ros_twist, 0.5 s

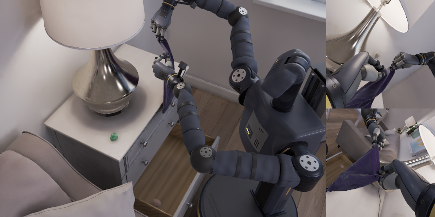R 335 -573 1040, 21 -4 -98, 61 78 10, 0, tips 19 51 120, 28 57 126, 5 40 119, -10 42 56, -22 42 51. L 352 -434 1046, -44 -89 -13, -89 45 -9, 0, tips 14 -39 125, 24 -48 125, 7 -50 126, -10 -43 56, -22 -42 51. Camera 692 661 2007, -19 -63 -75, -96 28 1

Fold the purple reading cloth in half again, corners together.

right_twist: {linear: {x: 0.042, y: 0.002, z: -0.043}, angular: {x: 0.03, y: 0.03, z: 0.04}}
right_gripper: {position: 0.000}
right_thumb: {thumb_x: 0.000, thumb_y: 0.000, thumb_z: 0.000}
right_index: {index_x: 0.000, index_y: 0.000, index_z: 0.000}
right_middle: {middle_x: 0.000, middle_y: 0.000, middle_z: 0.000}
right_ring: {ring_x: 0.000, ring_y: 0.000, ring_z: 0.000}
right_little: {little_x: 0.000, little_y: 0.000, little_z: 0.000}
left_twist: {linear: {x: 0.038, y: -0.001, z: -0.041}, angular: {x: 0.00, y: 0.00, z: 0.02}}
left_gripper: {position: 0.000}
left_thumb: {thumb_x: 0.000, thumb_y: 0.000, thumb_z: 0.000}
left_index: {index_x: 0.000, index_y: 0.000, index_z: 0.000}
left_middle: {middle_x: 0.000, middle_y: 0.000, middle_z: 0.000}
left_ring: {ring_x: 0.000, ring_y: 0.000, ring_z: 0.000}
left_little: {little_x: 0.000, little_y: 0.000, little_z: 0.000}
